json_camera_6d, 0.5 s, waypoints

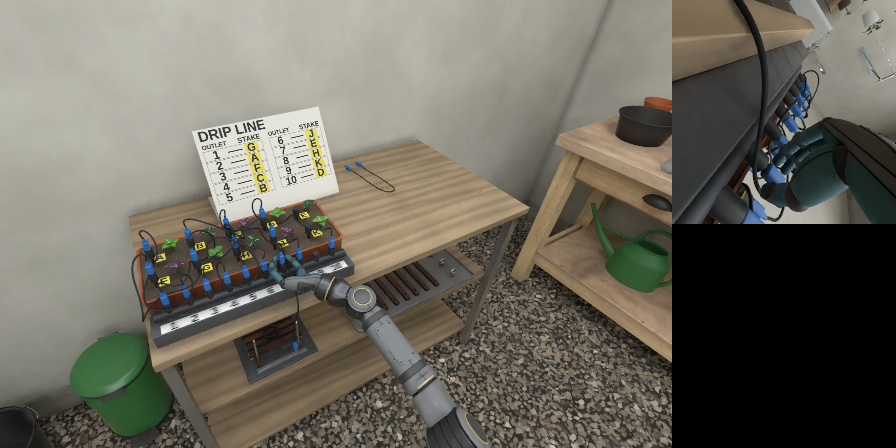R -131 89 863, -50 -66 56, -85 27 -44, 20, tips 12 23 105, 18 56 105, 4 55 106. Base. Camera 1544, 0 -78 -63
{"arm": {"position": [-0.131, 0.089, 0.863], "rotation": [-0.144, 0.701, 0.699, -0.855, 0.268, -0.445], "gripper": 0.020, "thumb": [0.012, 0.023, 0.105], "index": [0.018, 0.056, 0.105], "middle": [0.004, 0.055, 0.106]}, "base": [0.000, 0.000, 0.000]}

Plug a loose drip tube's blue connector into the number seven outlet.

{"arm": {"position": [-0.128, 0.067, 0.849], "rotation": [-0.180, 0.890, 0.419, -0.815, 0.103, -0.570], "gripper": 0.020, "thumb": [0.013, 0.023, 0.105], "index": [0.017, 0.057, 0.106], "middle": [0.004, 0.055, 0.106]}, "base": [0.000, 0.000, 0.000]}
